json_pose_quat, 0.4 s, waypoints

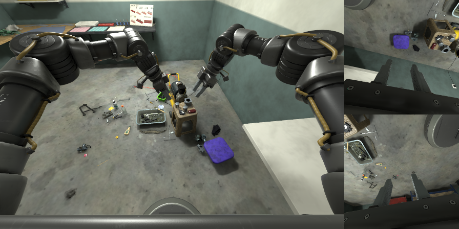R 657 -130 976, -6 43 -90, -99 -15 0, 45. L 633 21 977, 7 -43 -90, 99 15 0, 45. Base. Head 0 49. Camera 128 1 1392, 66 0 -75, 0 -100 0
{"right": {"position": [0.657, -0.130, 0.976], "rotation": [0.147, -0.740, 0.635, 0.169], "gripper": 0.045}, "left": {"position": [0.633, 0.021, 0.977], "rotation": [0.170, 0.636, 0.739, -0.146], "gripper": 0.045}, "base": [0.000, 0.000, 0.000], "head": [-0.002, 0.849]}

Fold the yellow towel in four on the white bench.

{"right": {"position": [0.657, -0.132, 0.976]}, "left": {"position": [0.634, 0.019, 0.977], "rotation": [0.169, 0.636, 0.739, -0.146]}, "base": [0.016, -0.001, -0.187]}
